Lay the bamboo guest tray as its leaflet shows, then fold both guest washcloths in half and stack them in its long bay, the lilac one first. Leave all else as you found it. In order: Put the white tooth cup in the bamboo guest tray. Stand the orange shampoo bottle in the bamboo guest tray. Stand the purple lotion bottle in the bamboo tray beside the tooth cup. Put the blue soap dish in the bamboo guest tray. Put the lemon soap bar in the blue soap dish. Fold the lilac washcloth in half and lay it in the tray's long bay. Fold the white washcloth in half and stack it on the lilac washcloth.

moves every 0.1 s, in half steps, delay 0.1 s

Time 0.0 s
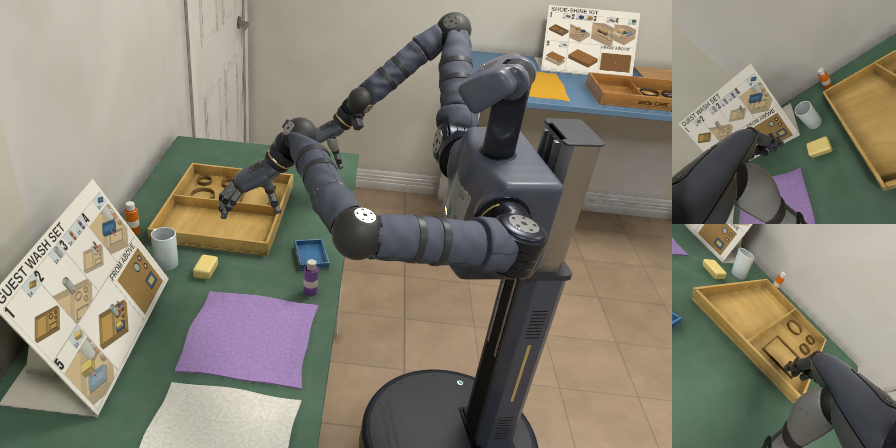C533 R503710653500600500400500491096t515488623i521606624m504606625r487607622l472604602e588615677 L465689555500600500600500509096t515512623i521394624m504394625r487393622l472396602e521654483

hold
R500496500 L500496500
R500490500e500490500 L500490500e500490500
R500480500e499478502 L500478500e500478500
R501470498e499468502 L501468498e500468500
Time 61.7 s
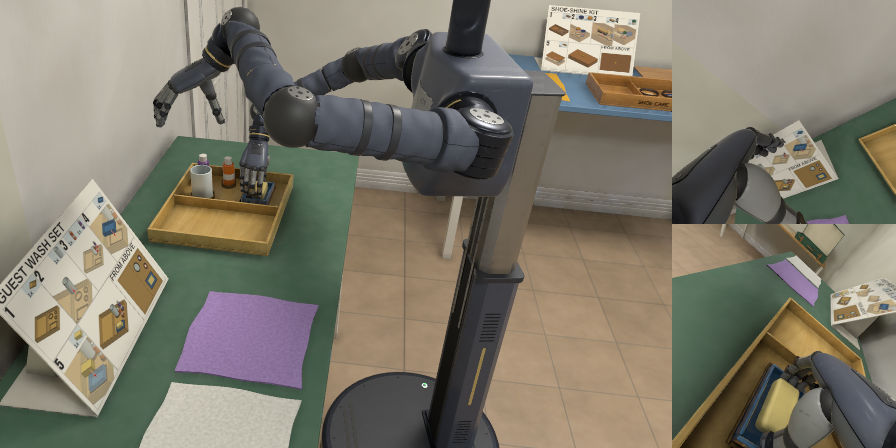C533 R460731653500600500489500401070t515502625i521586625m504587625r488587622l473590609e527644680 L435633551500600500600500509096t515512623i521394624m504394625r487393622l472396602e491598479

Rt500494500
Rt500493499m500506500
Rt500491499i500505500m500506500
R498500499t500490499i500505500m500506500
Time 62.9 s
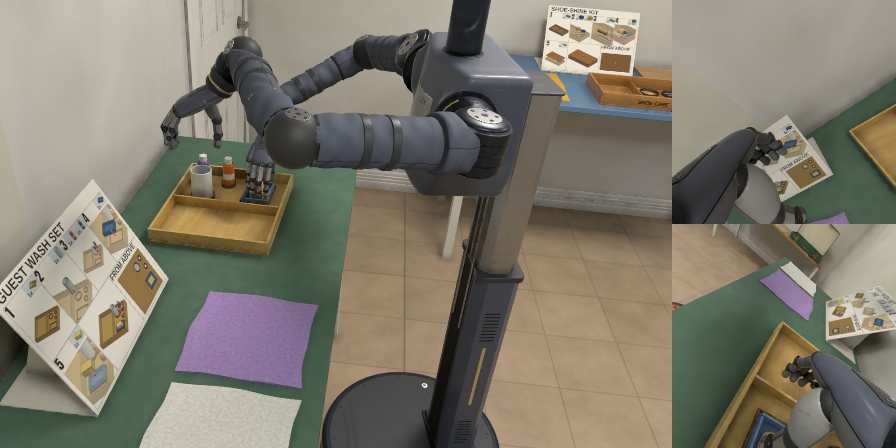C533 R468719634500600501485501401078t515500625i521591625m504594625r488594622l473594608e533636685 L438648549500600499600500495067t515494624i521412626m504412625r488412622l472406608e492605473

R547492372500506500500e487506494 L513598485500524500500t500495500i500504500m500505500r500505500l500507501
R546496371499506502500 L514596486503524500500t500497500i500504500m500505500r500504500l500504500
R546500371497506500500 L514596486503524500500t500501500i500501500m500501500r500502500l500505500
R543500371 L513596485500524500500t500491499i500506499m500503499
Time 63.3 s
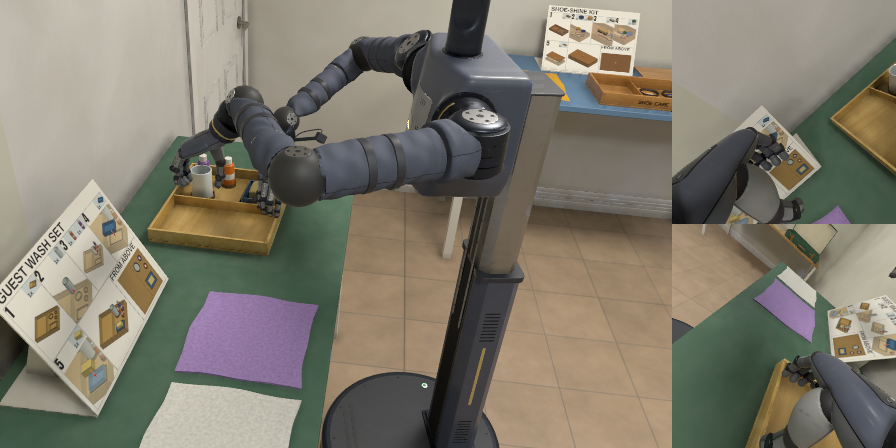C533 R479718606500600500481500402079t515500624i521593625m504594625r488595622l473594608e530637684 L440670546500600500597500476050t515486624i521421626m504421625r488421622l473418609e494617465

R541504370498504499500 L513596485500524500500t499500500i500501500m500501500
R539508370 L511596483500524500500t500491499i500505499m500504499
R537510369500504500500 L511596483500522500500t500502500i500499500m500500501
R536512371 L511596483502522501500
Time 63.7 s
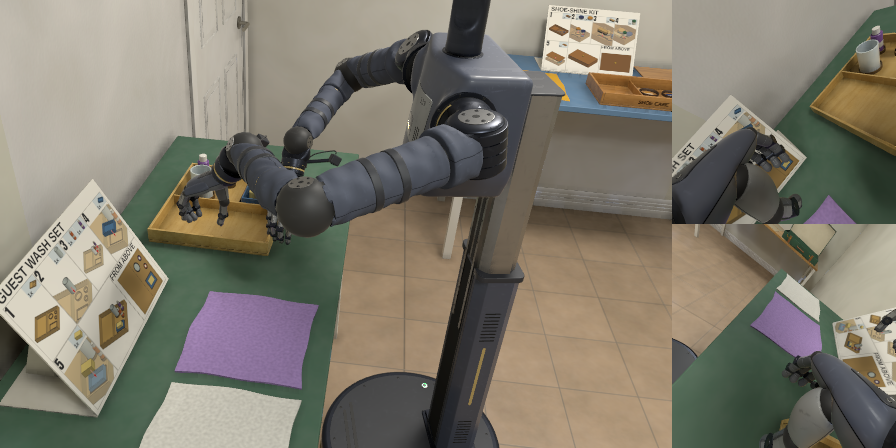C533 R488719577500600500478500402079t515500624i521593625m504594625r488595622l473594608e521649675 L443691543500600500591500458041t515481624i521425625m504424625r488422622l473420609e498627460

R534512369 L514596483502522501500
R531516370 L514596483500522500500
R528518374 L511592483500520500500
R527522381 L509588484500518500500
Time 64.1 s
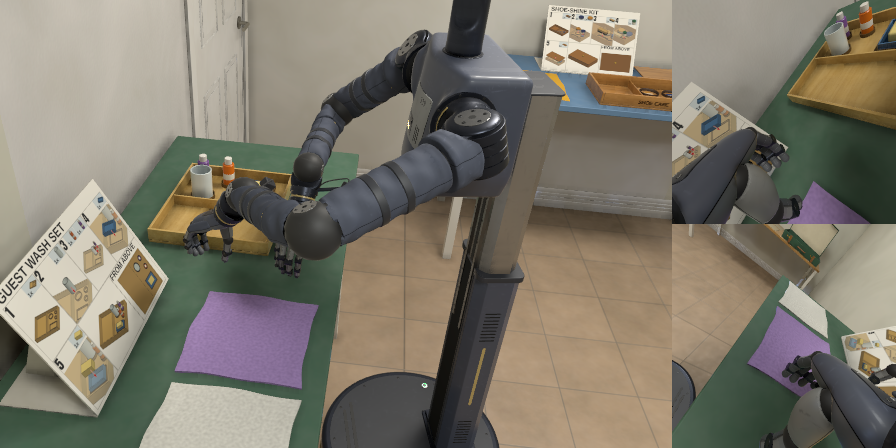C533 R495722549501600500477500403079t515500624i521593625m504594625r488595622l473594608e514667654 L446712539500600500583500444046t515484624i521423625m504423626r488422622l473420609e502637458

R519520406499498502500e487536413 L507572488500514500500
R512518439 L505552494500508500500
R506510471 L503526500502504501500
R504504493 L502510501
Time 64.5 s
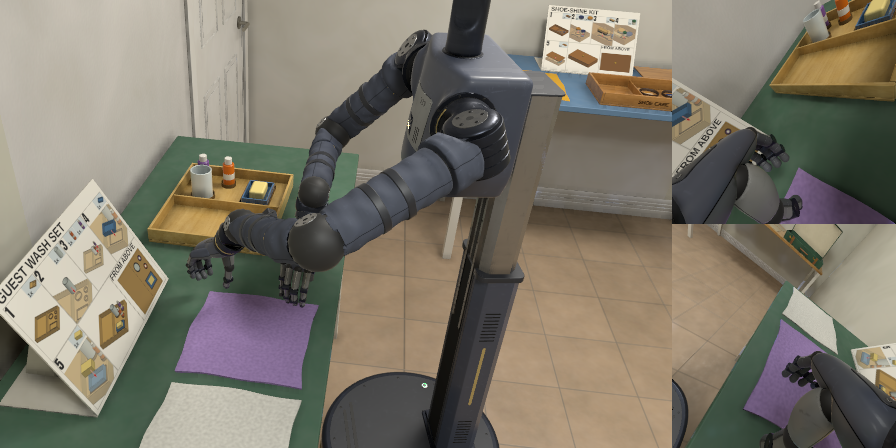C533 R499726531500600500478500402079t515500624i521593625m504594625r488595622l473594608e511676635 L447726537500600500577500437046t515484624i521423625m504423626r488422622l473420609e503643459

L500500500500500500500
hold
hold
Rt500499500i500502500
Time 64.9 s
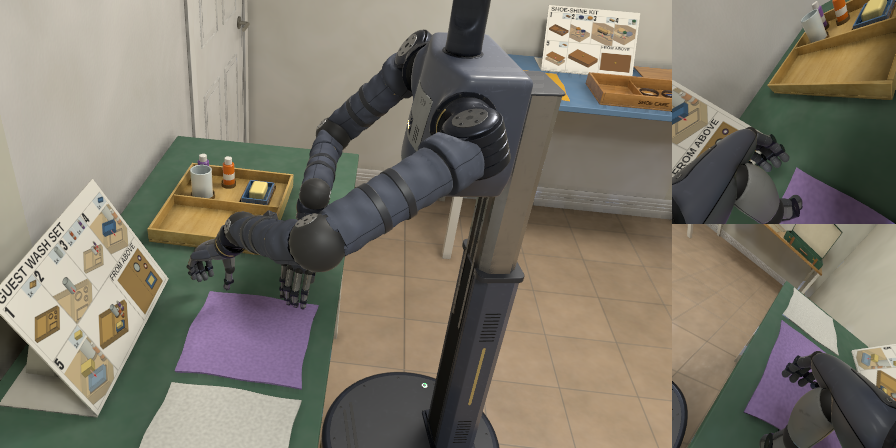C533 R499727530500600500478500402079t515500624i521593625m504594625r488595622l473594608e511677634 L447727537500600500577500436046t515484624i521423625m504423626r488422622l473420609e503644459

Rt500496500i500505500m500503500r500501500l500502499
R500500500t500492500i500509500m500508501r500505500l500504498
Rt500491499i500509499m500511500r500507500l500507497
Rt500493499i500506499m500509500r500507500l500506497
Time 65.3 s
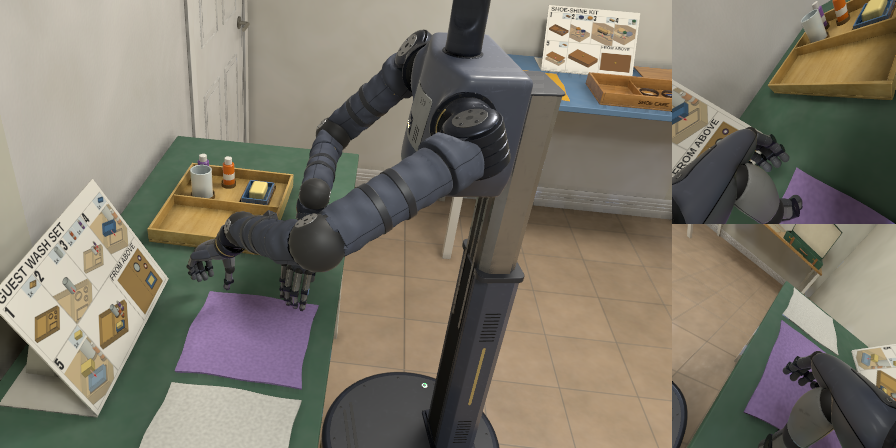C533 R499727530500600500478500402092t515493624i521602625m504599626r488598622l473594607e511677634 L447726537500600500577500436046t515484624i521423625m504423626r488422622l473420609e503644459

Rt500496499r500506500l499506497
Rr500506500l499506497
Rr500504500l499506497
Rt500502501i500495501m500498500r500498500l499497502
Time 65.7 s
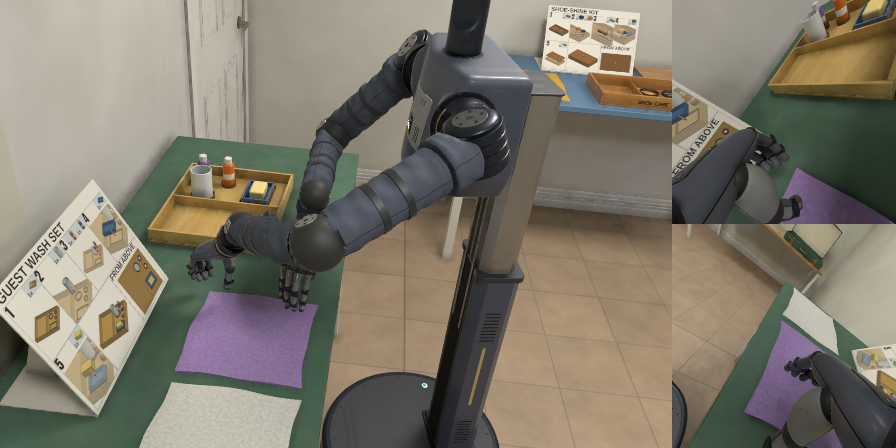C533 R499727530500600500478500402096t515488623i521605624m504606626r488606622l472601604e511677634 L447726537500600500577500436046t515484624i521423625m504423626r488422622l473420609e503644459

R502516501497500500500t500510501i500486501m500489500r500488500l500491504 L501518498
R502538504494500500500t500512502i500486501m500489500 L503538497
R503550505t500513501i500489500m500489500r500489500l501493503 L501550498
R502548501i500489500m500489500r500489500l500489502 L498550499
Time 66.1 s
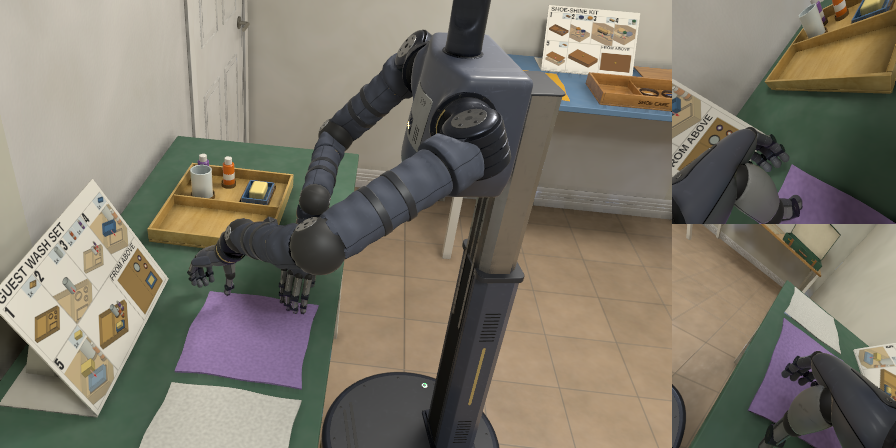C533 R499732531500600497478497402081t515497625i521591626m504596626r488596622l472594607e513678635 L448732536500600500577500436046t515484624i521423625m504423626r488422622l473420609e504646460

R500532500i500489500m500488500r500489500 L500534500
R500512500t500503498i500490500m500488500r500489500
Rt500508499i500495500m500494500r500495500l500496500
R502502501500500500500t500510500i500497500m500495500r500495500
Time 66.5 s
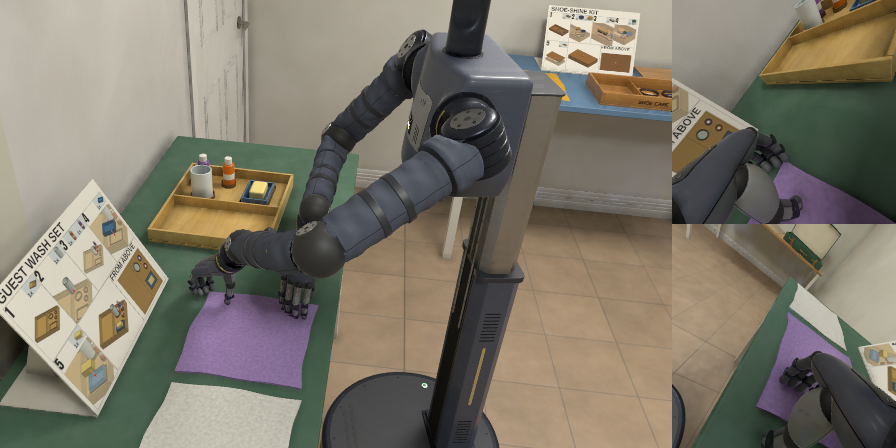C533 R499737530500600497478497402061t515505625i521580626m504583626r488582622l472583609e515679634 L447737537500600500577500436046t515484624i521423625m504422626r488422622l473420609e504649463

Rt500501500m500498499r500494500l500495500 Lt500500501
Rt500505500i500493499m500495499r500492500l500494500
Ri500495500m500494500r500495500 Lt500495500i500504500m500506499r500505500l500504500
Ri500495500m500495500r500494500l500495500 L501504498
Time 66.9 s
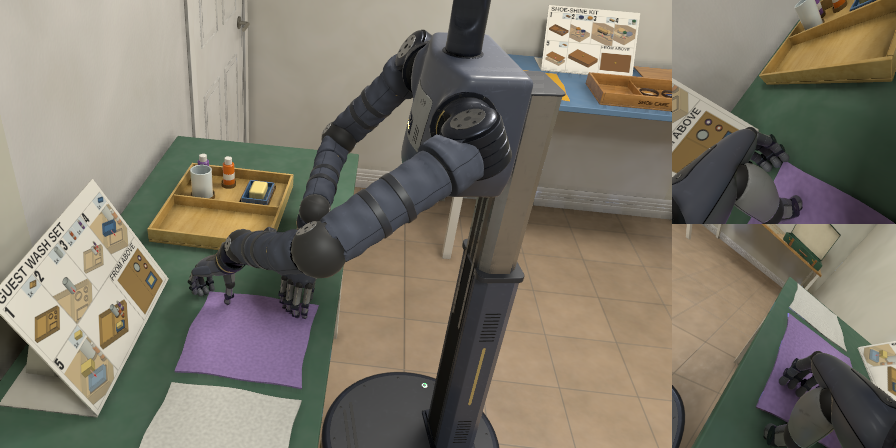C533 R499737530499600497478496402051t515512624i521577625m504581625r488575622l472576609e515679634 L447737537500600500577500436046t515484625i521423625m504423626r488422622l473421609e504649463

Rt500505500i500495500m500495500r500494500l500495500 L501506498t500495500i500504501m500506500r500505500l500504500
Rt500505500i500494500m500494500r500494500l500495500 Lt500495500i500504500m500505500r500505500l500504500
Rt500505500i500494500r500494500l500495500 Li500505500m500505500r500505500l500504500
Rt500505500i500494500m500494500r500494500l500495500 L498508499t501494500i500506500m500505500r500505500l500504500
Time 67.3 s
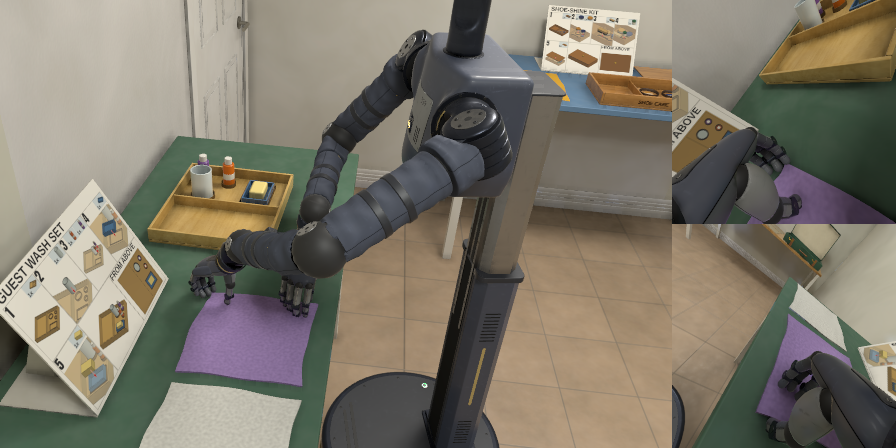C533 R499737530499600497478496402041t515518624i521573626m504577626r488568622l472570609e515679634 L448737536500600500577500436038t514482625i521428625m504430625r488429622l473426609e504649463

R500504503t500505500i500493499m500494499r500494500l500495500 Li500505500m500505500r500505500l500505500
R500506503t500505500i500492499m500493499r500494500l500495500 Lt500498500i500505500m500505500r500505500l500505500
Rt500505500i500493499m500494499r500494500l500494500 L500506500i500506500m500505500r500505500l500505500
R497508503t500505500m500494500r500494500l500494500 Li500506500m500505500r500505500l500505500
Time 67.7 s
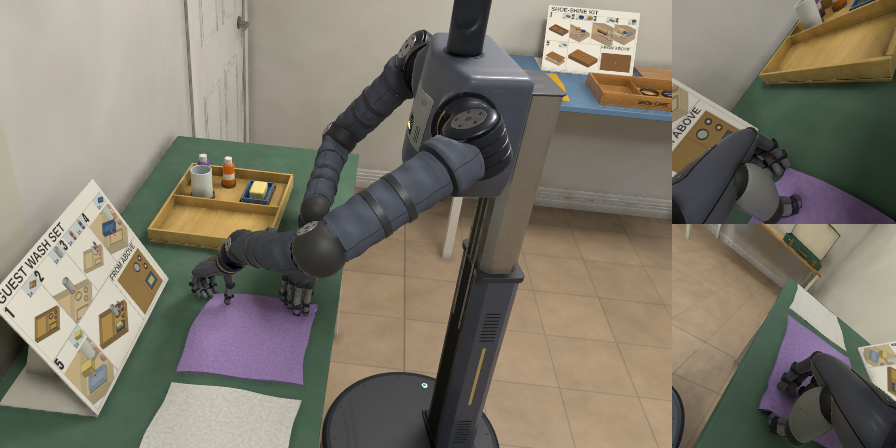C533 R499737530499600496478496402032t515524625i521568626m504573626r488560622l472564609e515679634 L448737536500600500577500436032t515482625i521435626m504436625r488435622l472432609e504649463

Rt500505500i500499500m500494500r500494500l501494500 Li500506500m500505500r500505500l500505500
R499508504t500506500m500494500r500494499l501494500 L498508499i500506500m500506500r500505500l500505500
Rt500507499m500498499r500494499l500494500 L498508499i500506500m500506500r500505500l500505500
Rt500507500r500494500l500494500 Li500507500m500506500r500505500l500506500
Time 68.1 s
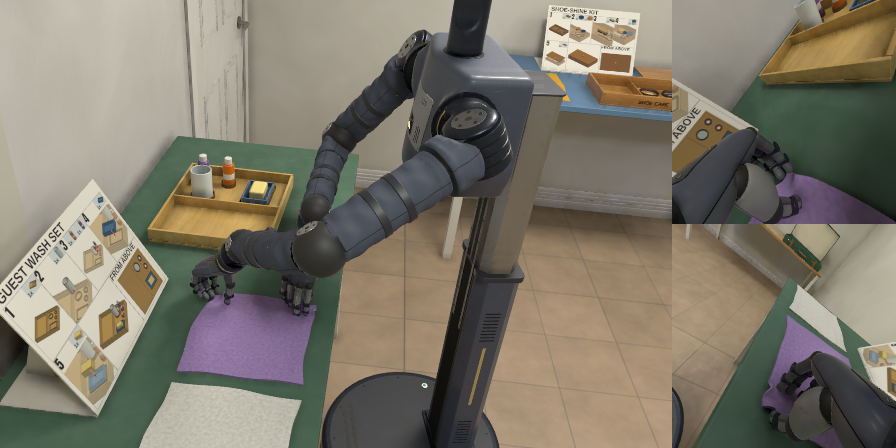C533 R499737530499600496478496402027t514527625i521567626m504571626r488553622l473556609e515679634 L448737537500600500577500436026t514483625i521442626m504443626r488441622l472439609e504649463

Rt501507500l500494500 Li500507499m500506499r500506500l500506500
Rt500506500m500499500r500497500 Li500507499m500507499r500506500l500506500
Rt500508499 Li500507498m500506499r500506500l500506500
Rt500509499 Lt501492499i500503499m500501499r500506500l500506500
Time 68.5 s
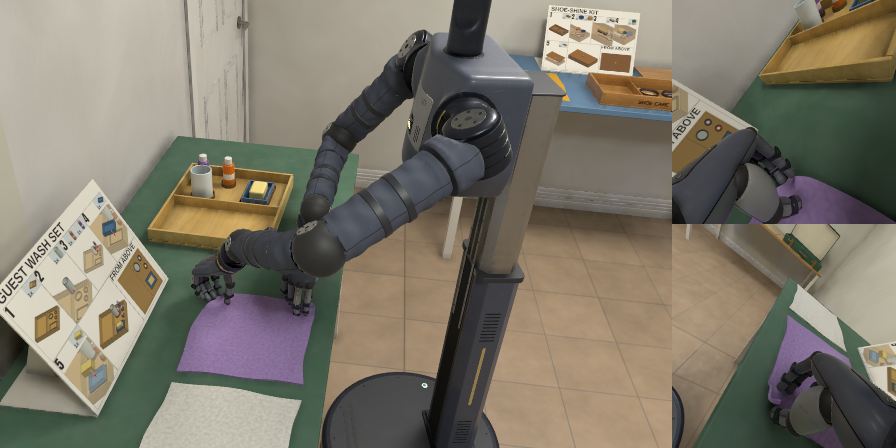C533 R499737530499600496478496402024t515532625i521568626m504573626r488548622l472550610e515679634 L448737537500600500577500436019t514483625i521449626m504449626r488448622l472446610e504649463

Rt500509499 Lt502482497i499504498m500502498
Rt501506499i500497499r500502500l500501500 Lt502474495i499507497m500504498
R499506502t501514495i500491498m500495498r500515500l500514500 Lt503470492i499510496m501506497r500501499
Rt502522492i500487497m501492498r500514500 Lt502472493i499509497m501506498
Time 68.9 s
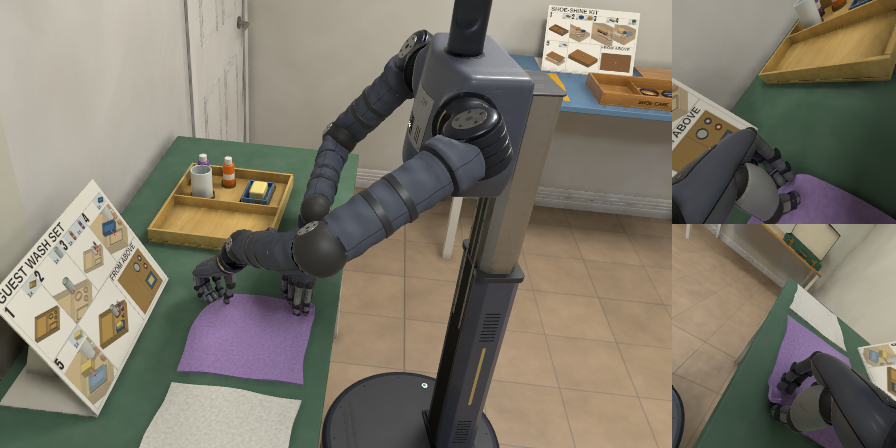C533 R499737530499600496478496402021t514535626i521568626m504573626r488548622l472550609e515679634 L448737536500600500577499436007t515475624i520456623m504451625r487453622l472451610e504649463

Rt503525489i500484496m501491497 Lt502476493m501506498
Rt502519492 Li499509496m500506498
Lt502475493i500509496m500506498
Rt502513494
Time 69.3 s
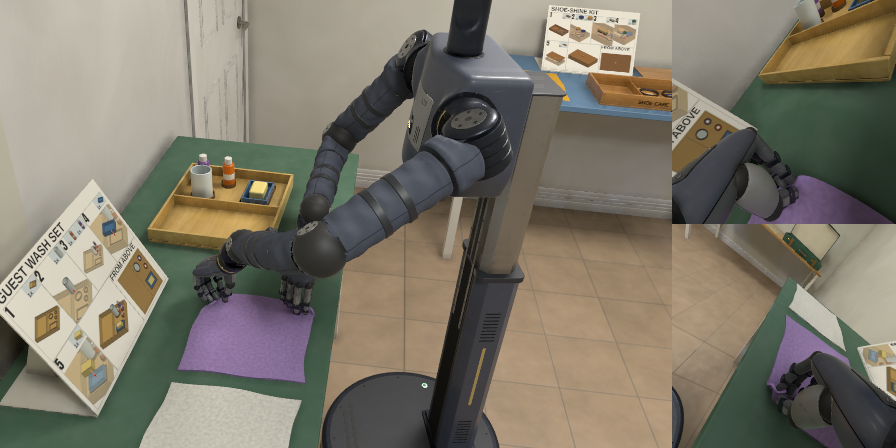C533 R499737530499600496478496403004t515548621i521565625m504570625r488558620l472563609e515679634 L448737536500600500577500436002t515472624i519457623m504454624r487453621l472451610e504649463

Lt502474492
R500504503 L496504499
R500486503504498498500 L496486499
R502468501 L496468499
R501456498504500498500i499488496 L497454500
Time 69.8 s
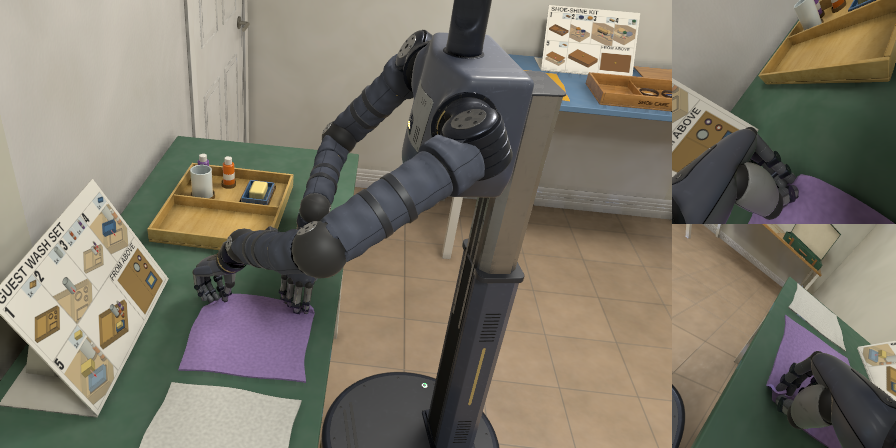C533 R499736531499600498478498402003t515548621i521564625m504569625r488559621l472563609e515679634 L448736536500600500577500436001t515471624i520456623m504455625r487453621l472451609e504649462

R501458498504500498500 L500456500
R503474497 L500472500
Rm500495499
R498500499501500498500
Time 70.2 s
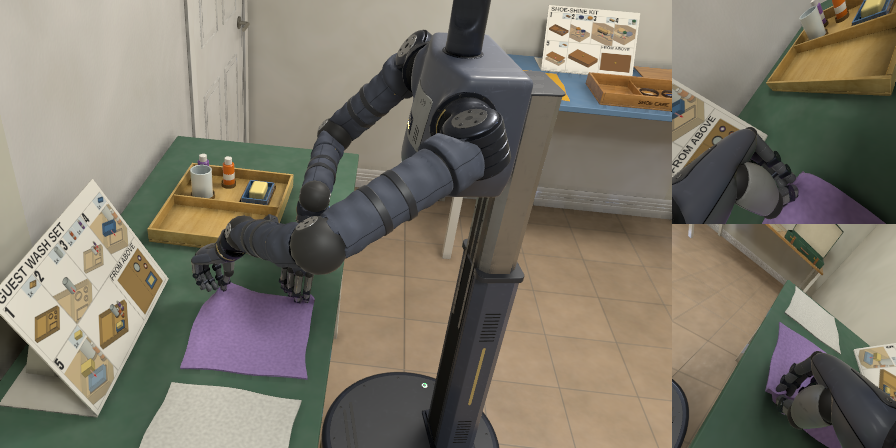C533 R499728531500600500478500402003t515548621i521564625m504568625r488559621l472563609e512677634 L448728536500600500577500436001t515471624i520456623m504455625r487453621l472451610e504645459

hold
hold
R503500500
R503496500 L500496500499500502500
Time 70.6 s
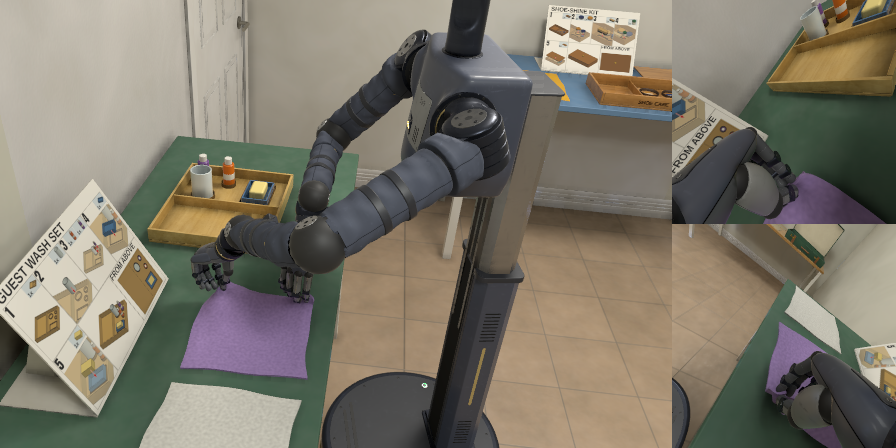C533 R499728531501600501478501402003t515548621i521564625m504568625r488560621l472563609e512677634 L448728536500600500577500436001t515471624i520456623m504455625r487453621l472451610e504645459

R502486501 L500486500
R500470500 L499470502
R500452500 L499452502
R501434498 L500434500
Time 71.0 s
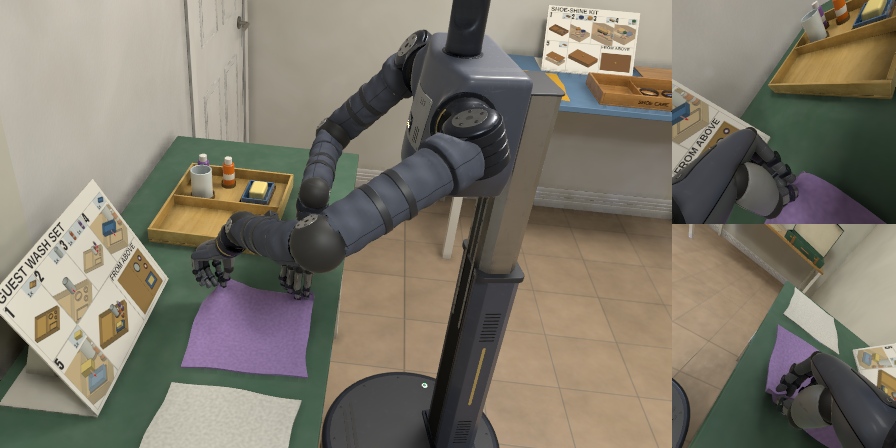C533 R499725531501600501478501402003t515548621i521564625m504568625r488560621l472563609e511676634 L448725536500600500577500436001t515471624i520456623m504455625r487453621l472451609e504643458

R501414498 L500412497
R503396500 L498394499
R502388501 L498386499
R500394500 L500392500
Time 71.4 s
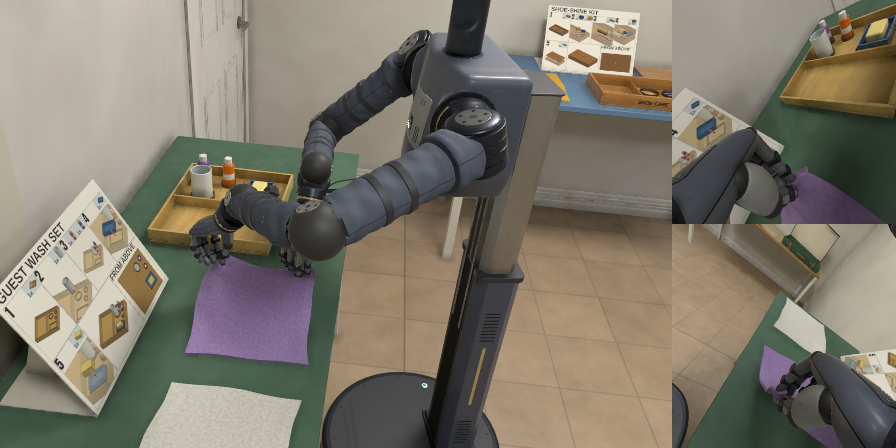C533 R499707531501600500478500402003t515548621i521564625m504568625r488560621l472563609e505672633 L448707536499600500577500436001t515471624i520456623m504455625r487453621l472451609e503633454

R500418500 L500416500
R500442500 L500440500
R499458502500498500500 L497456500
R496462507499494502500e481474505 L493460499500496500500
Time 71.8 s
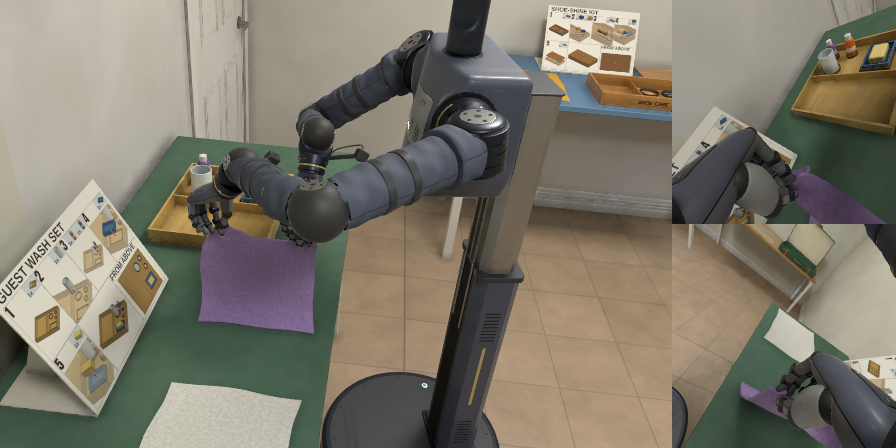C533 R499688531501600500478501402003t515548621i521564625m504568625r488560621l472563609e498666630 L448689536499600500577500436001t515471624i520456623m504455625r487453621l472451609e503623451

R482448524499484502500e476458522 L480446493500490500500
R468432541500474500500 L468430489500482500500
R453426552500464500500 L456424484500476500500
R442428556500458500500 L453426479500472500500
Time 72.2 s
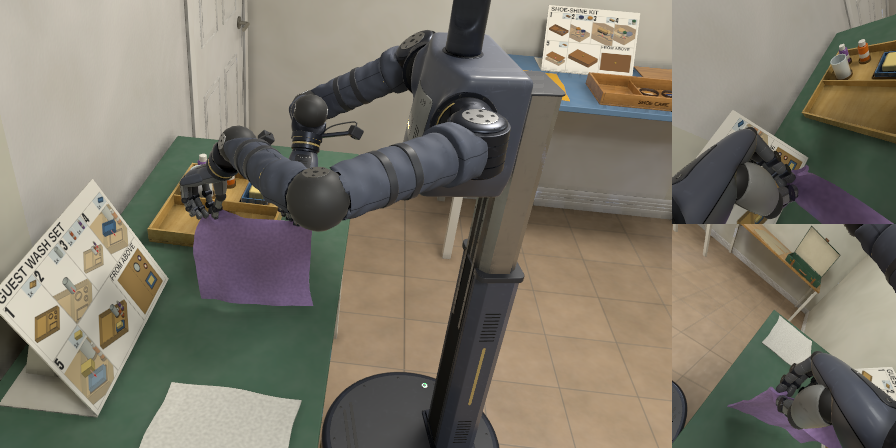C533 R495677536499600500490500401003t515548621i521564625m504568625r488560621l472563609e494657634 L444677535499600500582501442001t515471624i520456623m504455625r487453621l472451609e502617451

R436434554501456498500 L452434470500470500500
R437444547501458498500 L459444468500470500500
R447458531500466500500 L469460471500476500500
R463474519500476500500 L478474479500484500500
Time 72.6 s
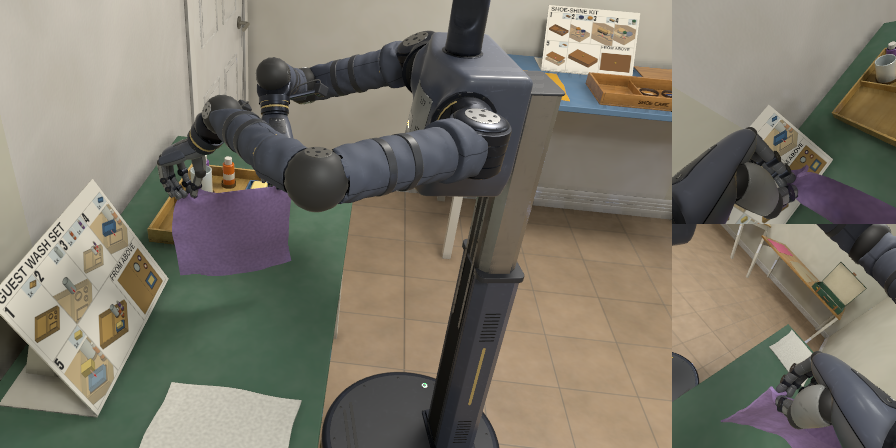C533 R482662547499600500521500402003t516548621i520564625m504568625r488560621l472563609e490646641 L434663529500600500592500462000t515471624i520456623m504455625r487453621l472451609e501610452

R482488509501486498500 L491488489
L497496497497498500500
R502500501500500500500
hold
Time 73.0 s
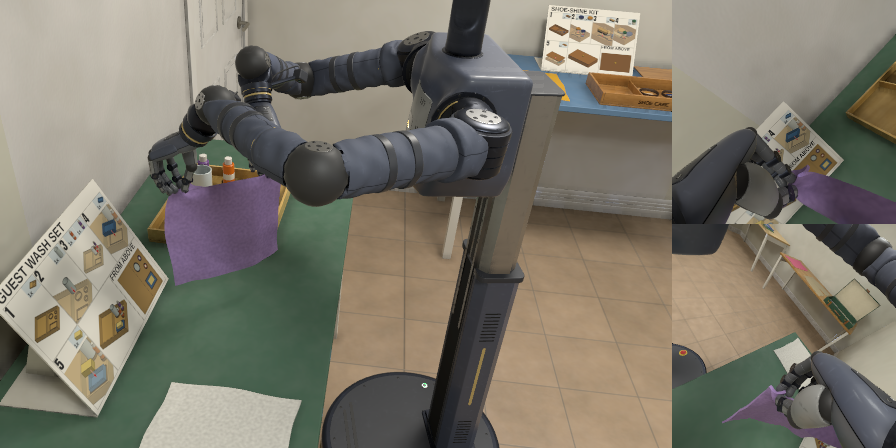C533 R477659550500600500533500405003t516548622i520564625m504568625r488560621l472563609e488643640 L431659526500600500595500468001t514471624i520456623m504454625r487453621l472451609e501608453

hold
hold
B500500498
B502500489
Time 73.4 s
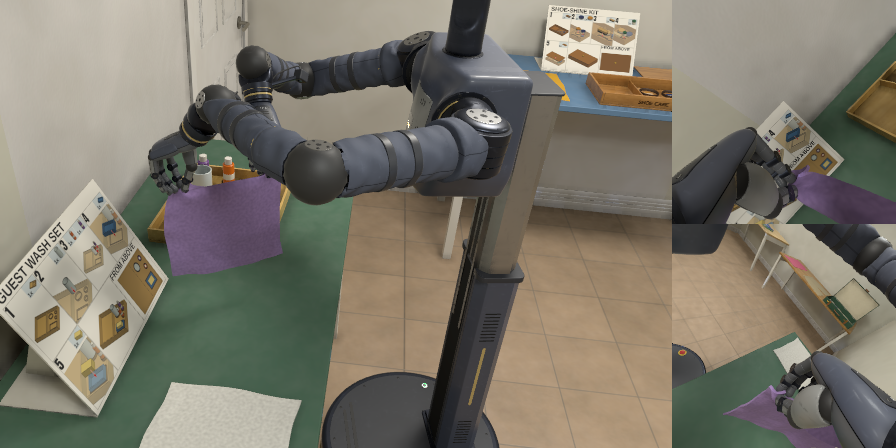C533 R477659550500600500532500405003t516548622i520564625m504568625r488560621l472563609e488643640 L431659527500600499595500468001t514471624i520456623m504454625r487453621l472451609e501608453

B504500476
L499500504 B506500462
R498502506 L498500506500500500500 B508500451
R499500507 L499500507 B510499441
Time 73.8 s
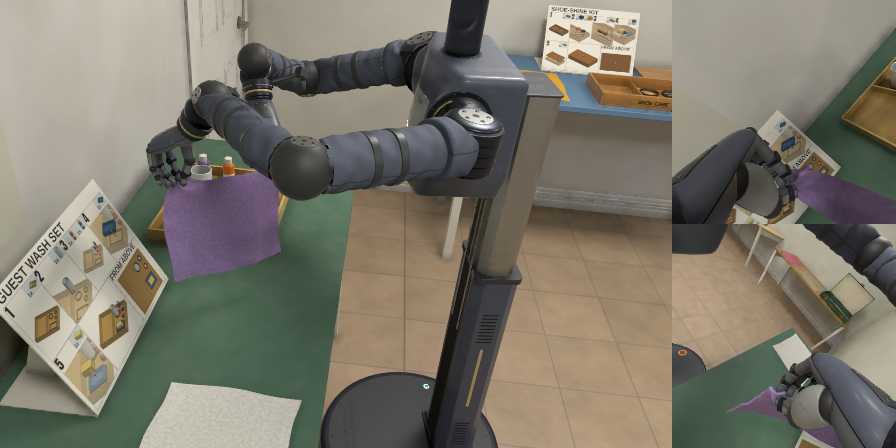C533 R475659556500600500526500403003t516548622i520564625m504568625r488560621l472563609e492643646 L428659535500600500593500463000t515471624i520456623m504454625r487453621l472451609e493608458

B511499433
L500500503 B512499427
R502500501 B512499424
B513499422
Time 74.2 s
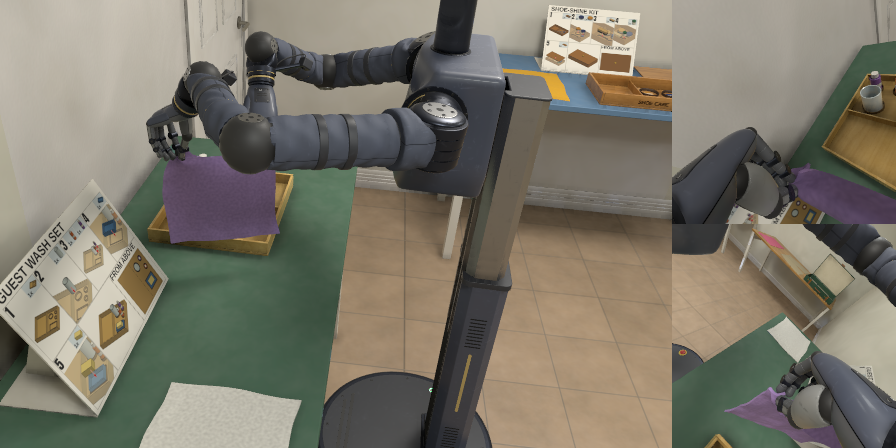C533 R472659577500600500507500400003t515548621i520564625m504568625r488560621l472563609e507643661 L422659566500600500584500446000t515470624i520456624m504454625r487453621l472451609e472608477

B513499424
B512499428
B511499434
B510499442
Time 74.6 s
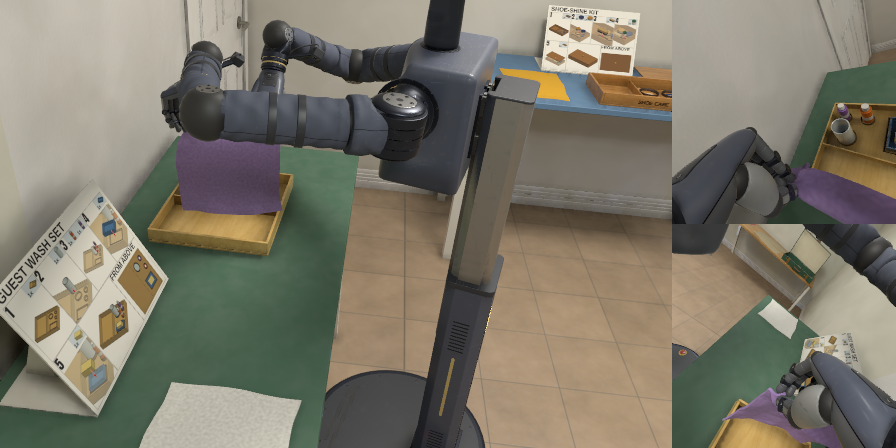C533 R475659601500600500485500401003t515548621i520564625m504568625r488561621l472563609e527643676 L423659602500600500570500428000t515470624i520455624m504455625r487453621l472451609e451608504

B508499453
B506500465
R501498496 L500498494 B504500479
B502500491
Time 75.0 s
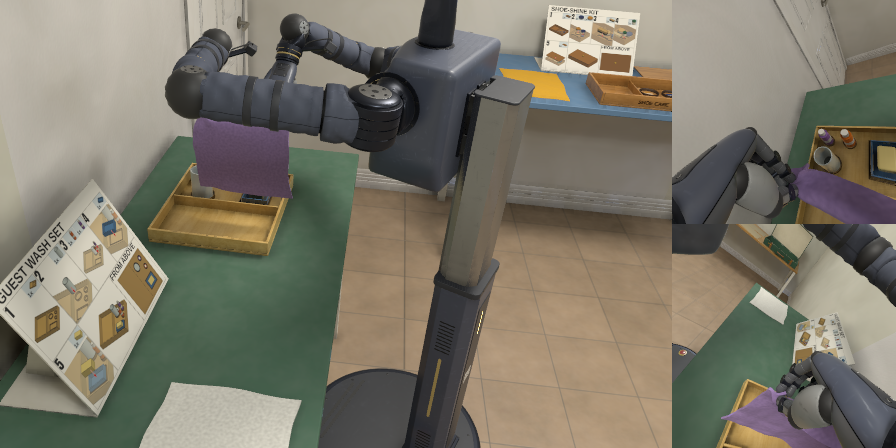C533 R479659617500600500470499404003t514548621i521564625m504568625r488561621l472563609e542643683 L429659625499600500558500419000t516470624i520455624m504455625r487453621l472451609e442608524

R500500494 L498498493
R500500494 L498500496
hold
hold
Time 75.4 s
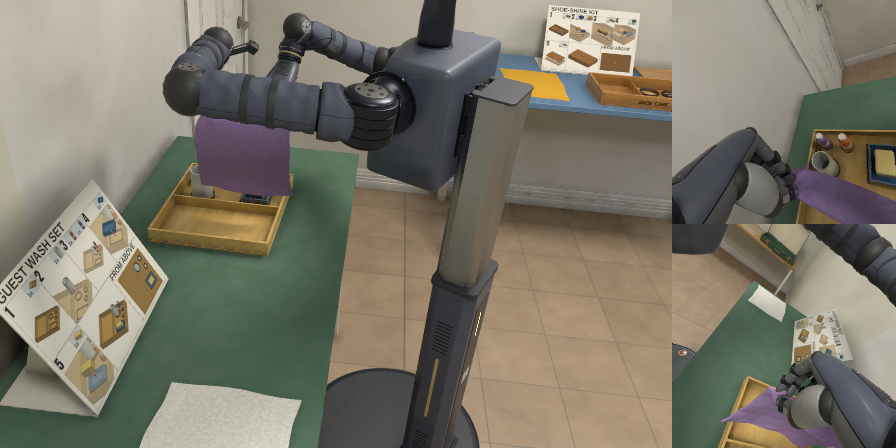C533 R480659618500600500469500405003t514548621i521564625m504568625r488561621l472563609e543643683 L429659626499600500557500418000t516470624i520455624m504455625r487453621l472451609e441608526

hold
hold
hold
hold
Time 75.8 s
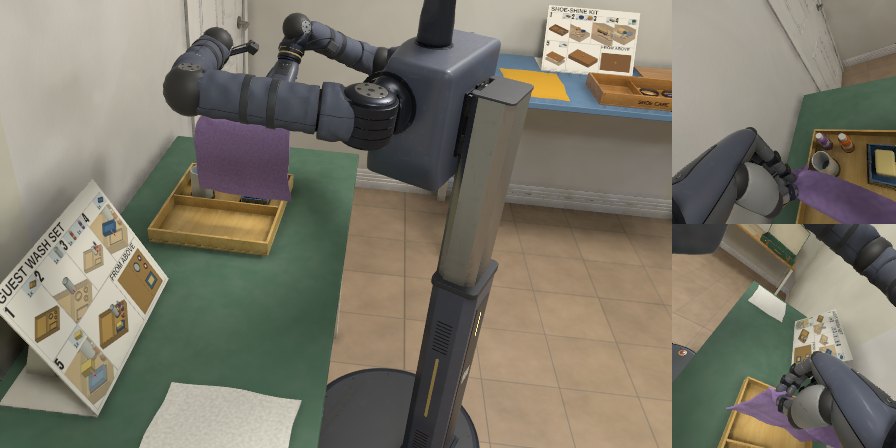C533 R479659618500600500469500405003t514548621i521564625m504568625r488561621l472563609e543643683 L429659627499600500557500418000t516470624i520455624m504455625r487453621l472451609e441608525

hold
hold
hold
hold
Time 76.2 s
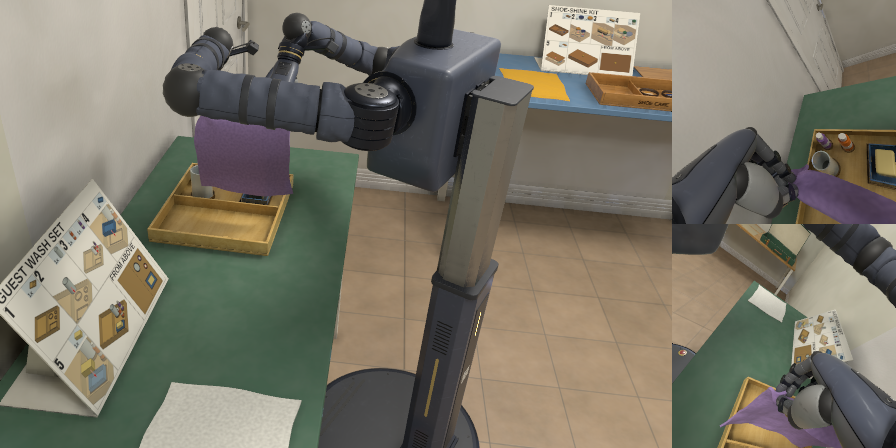C533 R479659618500600500469500405003t514548621i521564625m504568625r488561621l472563609e543643683 L429659626499600500557500418000t516470624i520455624m504455625r487453621l472451609e441608525

hold
hold
R485504508 L485502506
R469508515500498500500 L467506511500498500500
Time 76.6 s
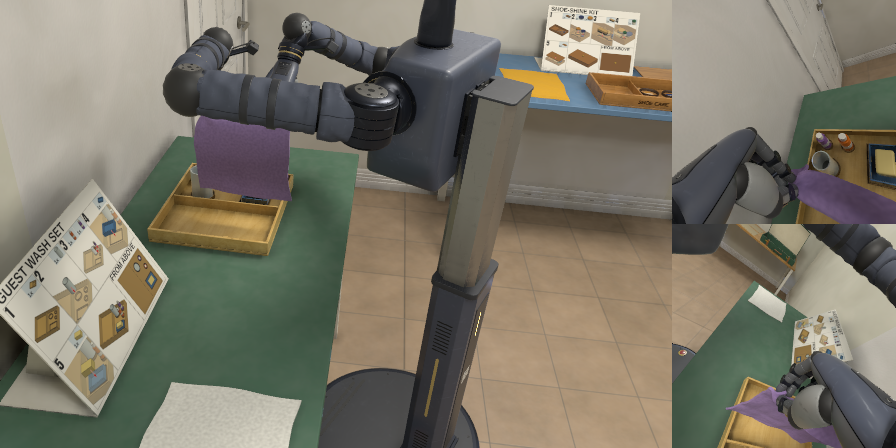C533 R479659618500600500469500405003t514548621i521564625m504568625r488561621l472563609e543643683 L429659626499600500557500418000t516470624i520455624m504455625r487453621l472451609e441608525

R453512525500496500500 L450512516500496500500
R443514530500494500500 L442516519500496500500
R443518530500494500500 L441520521500496500500
R450524528500494500500 L449526517500496500500
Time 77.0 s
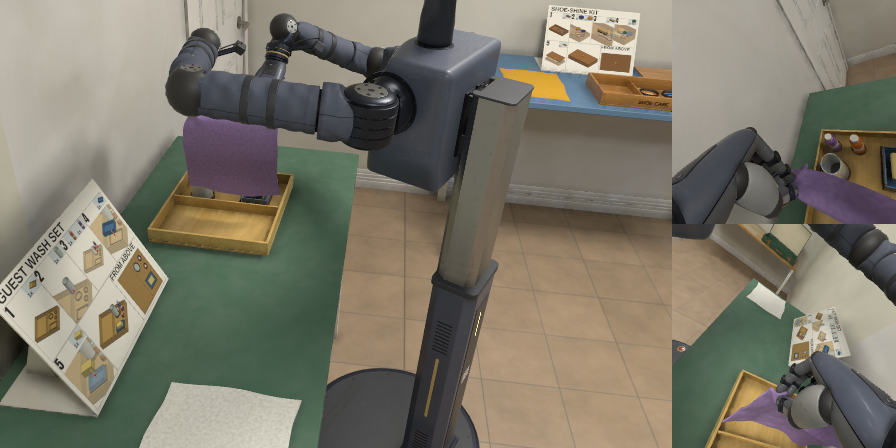C533 R470661623500600500472500404003t514548621i521564625m504568625r488561621l472563609e538643680 L419661630500600500559500419000t516470624i520455624m504455625r487453621l472451609e441610529

R467534517 L468538507
R486544501502498501500 L485550496502498501500
R496556486 L494558482
R498562472 L498562472
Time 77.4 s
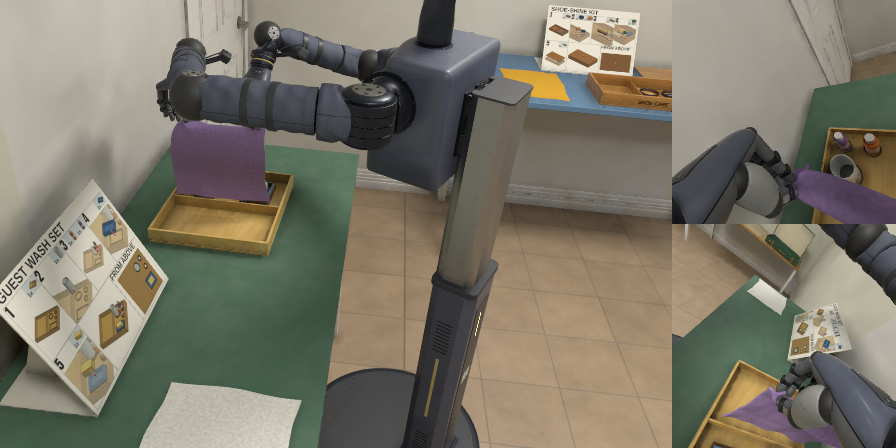C533 R462669626500600500474500403003t514548621i521564625m504568625r488561621l472563609e535644677 L411670632500600500561500420000t516470624i520455624m504455625r487453621l472451609e441615533

R495560459 L497558461
R494552451 L494552451
R497544445 L494546445
R496540442 L495540444
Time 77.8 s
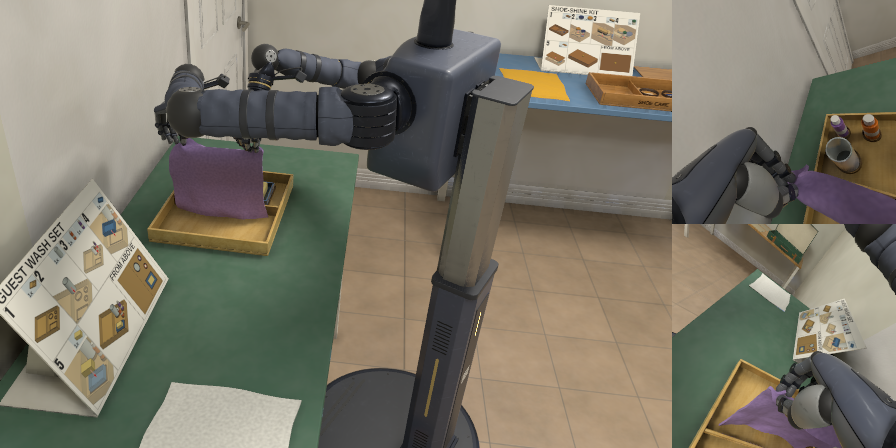C533 R461682618500600500475500403003t514548621i521564625m504568625r488561621l472563609e534651673 L411682624500600500561500421000t516470624i520455624m504455625r487453621l472451609e441621526

R495542446 L497540445
R496546452 L496544452
R496550458e492518478 L495550459
R497554466 L496552468
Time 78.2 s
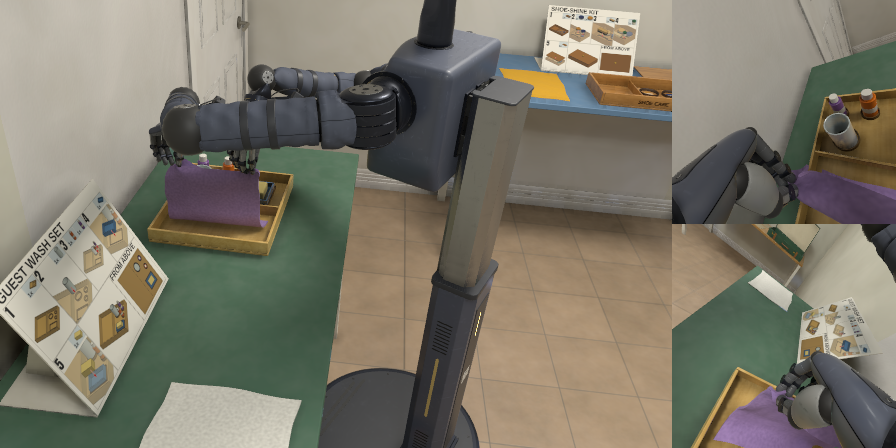C533 R460691606500600500475500403003t514548621i521564625m504568625r488561621l472563609e532656667 L409692612500600500561500421000t516470624i520455624m504455625r487453621l472451609e441624516

R498558477 L497556476
R499562486 L499558486
R500560494 L500560497
R502560504 L502560507
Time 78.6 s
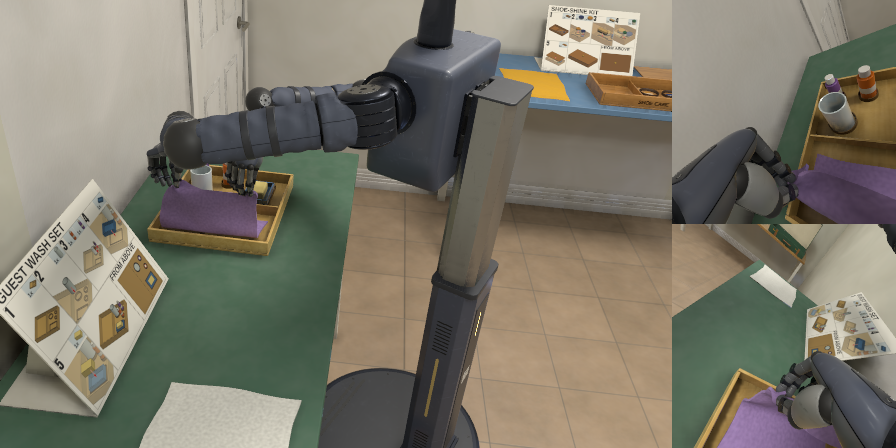C533 R460704601500600500475500403003t514548621i521564625m504568625r488561621l472563609e532661662 L409704606500600500561500421000t516470624i520455624m504455625r487453621l472451609e442630513

R502558513 L503558515
R503554521 L503554524
R505548528 L503548531
R504544532 L504544535
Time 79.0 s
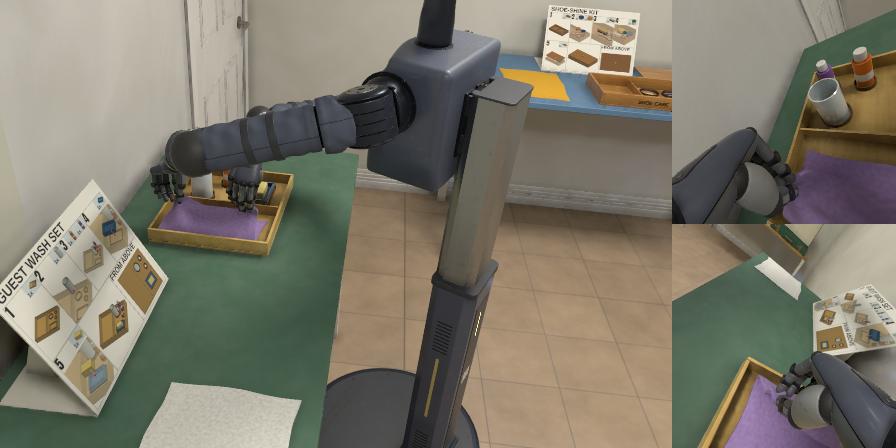C533 R460717603500600500475500403003t514548621i521564625m504568625r488561621l472563609e534665660 L409717609500600500561500421000t516470624i520455624m504455625r487453621l472451609e444637519

R505540538 L506538539
R506536539 L506536542
R505532541 L504530542
R505526538 L505526538
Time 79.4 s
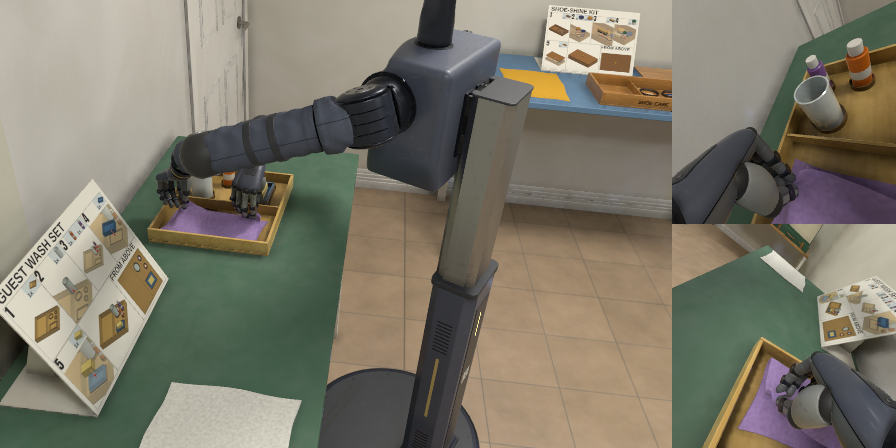C533 R461726611500600500475500403003t514548621i521564625m504568625r488561621l472563609e537667661 L410726618500600500561500421000t516470624i520455624m504455625r487453621l472451609e446643529

R503514524 L502514523
R502504507
hold
L501500498
